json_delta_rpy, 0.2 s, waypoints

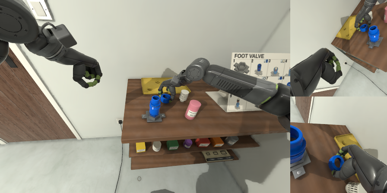R 632 -194 876, 0 0 -100, 87 50 0, 50, tips 15 14 124, 24 79 125, 7 79 125, -10 40 59, -21 39 53. L 549 130 1014, 0 0 -100, -87 50 0, 0, tips 17 -40 106, 19 -51 107, 7 -44 67, -10 -42 59, -21 -41 54. Base. Head -8 22. Camera 222 -13 1205, 79 -12 -61, -13 -99 3

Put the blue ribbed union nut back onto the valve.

{"right": {"position": {"x": 0.2, "y": -0.8, "z": 18.6}, "rotation": {"roll": 0.0, "pitch": 0.1, "yaw": 0.0}, "grip": 0.37, "thumb": {"thumb_x": 1.4, "thumb_y": 23.8, "thumb_z": -4.9}, "index": {"index_x": -1.4, "index_y": -12.6, "index_z": -1.8}, "middle": {"middle_x": -0.2, "middle_y": -11.1, "middle_z": -2.7}, "ring": {"ring_x": -0.1, "ring_y": 0.6, "ring_z": -1.2}, "little": {"little_x": 0.1, "little_y": 1.0, "little_z": -1.2}}, "left": {"position": {"x": -0.4, "y": 0.0, "z": 0.2}, "thumb": {"thumb_x": 0.3, "thumb_y": -3.1, "thumb_z": -1.7}, "index": {"index_x": 0.2, "index_y": 2.7, "index_z": -1.4}, "middle": {"middle_x": -0.1, "middle_y": 0.0, "middle_z": 0.4}, "ring": {"ring_x": -0.1, "ring_y": 0.5, "ring_z": 0.4}, "little": {"little_x": 0.4, "little_y": 0.4, "little_z": 0.0}}, "base": {"forward": -0.1, "left": 0.0, "turn_left": 0.0}}
